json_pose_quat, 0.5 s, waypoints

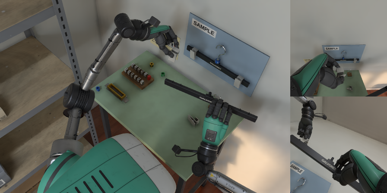R 509 -114 355, 100 9 2, -3 10 100, 18, tips 15 24 125, 21 58 125, 4 57 125, -13 55 121, -27 54 109. L 602 99 431, 5 -60 -80, -100 1 -7, 15, tips 15 -27 124, 15 -67 125, 6 -45 62, -10 -43 56, -22 -42 51. Base. Camera -115 -176 1144, 54 29 -79, 48 -88 0
{"right": {"position": [0.509, -0.114, 0.355], "rotation": [0.507, 0.447, 0.540, 0.502], "gripper": 0.018, "thumb": [0.015, 0.024, 0.125], "index": [0.021, 0.058, 0.125], "middle": [0.004, 0.057, 0.125], "ring": [-0.013, 0.055, 0.121], "little": [-0.027, 0.054, 0.109]}, "left": {"position": [0.602, 0.099, 0.431], "rotation": [0.201, 0.661, -0.680, 0.245], "gripper": 0.015, "thumb": [0.015, -0.027, 0.124], "index": [0.015, -0.067, 0.125], "middle": [0.006, -0.045, 0.062], "ring": [-0.010, -0.043, 0.056], "little": [-0.022, -0.042, 0.051]}, "base": [0.000, 0.000, 0.000]}

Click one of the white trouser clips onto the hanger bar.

{"right": {"position": [0.508, -0.114, 0.356], "rotation": [0.507, 0.447, 0.539, 0.502], "gripper": 0.003, "thumb": [0.017, 0.052, 0.116], "index": [0.020, 0.044, 0.119], "middle": [0.005, 0.049, 0.122], "ring": [-0.012, 0.051, 0.120]}, "left": {"position": [0.506, 0.055, 0.422], "rotation": [0.264, 0.640, -0.657, 0.298], "gripper": 0.000, "thumb": [0.016, -0.039, 0.121], "index": [0.018, -0.053, 0.122], "ring": [-0.010, -0.043, 0.055], "little": [-0.021, -0.042, 0.051]}}
